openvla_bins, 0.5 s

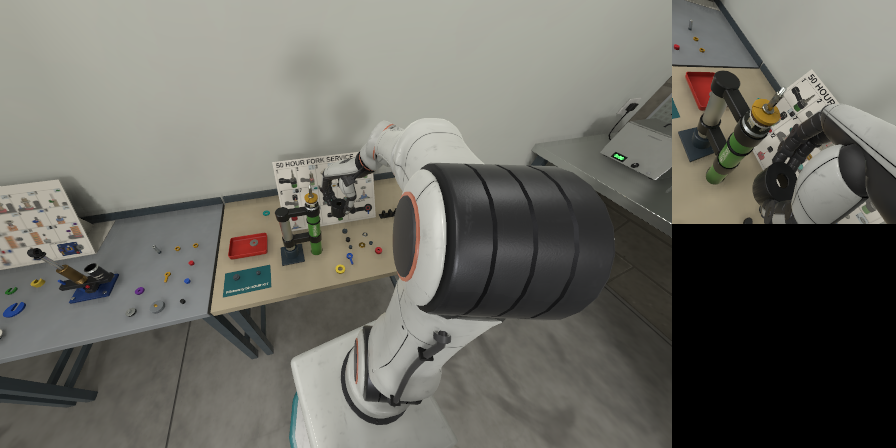R 9 -68 762, 0 68 73, -71 -52 48, 45, tips 22 30 177, 34 97 178, 9 97 178, -15 61 80, -31 59 73. Base. Head -23 48. Camera 1521, 0 -67 -74

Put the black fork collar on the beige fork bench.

128 190 197 127 129 129 57 128 128 128 128 128 128 128 128 128 128 128 128 128 128 128 128 128 128 128 128
